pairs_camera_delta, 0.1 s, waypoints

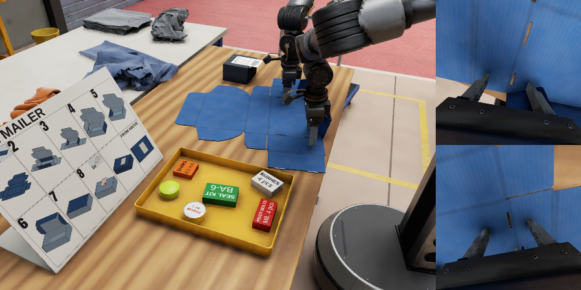R 258 -188 1285, 0 80 60, 14 -59 79, 80. L 294 -37 1064, 8 80 59, 14 -59 79, 80. Base. Camera 635, 0 -80 -60

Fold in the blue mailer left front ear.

R: position x=+1 y=+4 z=+4 rotation rx=+0.0 ry=+0.3 rz=-0.3 grip=+1 | L: position x=-5 y=-11 z=+13 rotation rx=+0.1 ry=+0.3 rz=-0.6 grip=+1 | base forward=+0 left=+0 turn_left=+0.0
